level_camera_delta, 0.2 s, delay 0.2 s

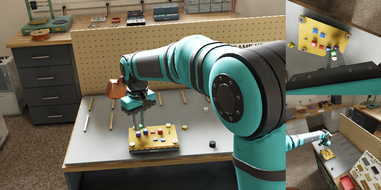R -47 595 852, 0 100 0, -83 -1 -56, 17. Base. Camera 1412, -3 49 87, 100 6 0

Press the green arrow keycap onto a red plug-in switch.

R522501507500459500494 B500500500
